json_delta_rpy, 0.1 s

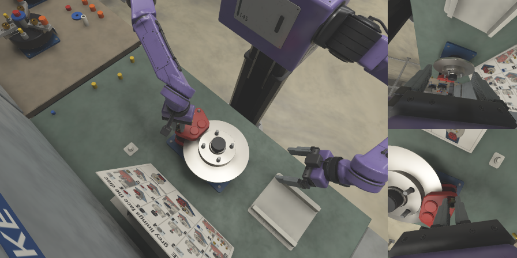R 489 7 150, 0 0 -100, 56 -83 0, 17. L 354 350 199, 16 -62 -77, 97 25 0, 94. Base. Camera 735 281 888, -34 -28 -90, -71 70 5

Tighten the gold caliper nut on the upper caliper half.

{"right": {"position": {"x": -0.4, "y": -0.1, "z": 0.0}, "rotation": {"roll": 0.0, "pitch": -0.1, "yaw": -1.0}, "grip": 0.13}}
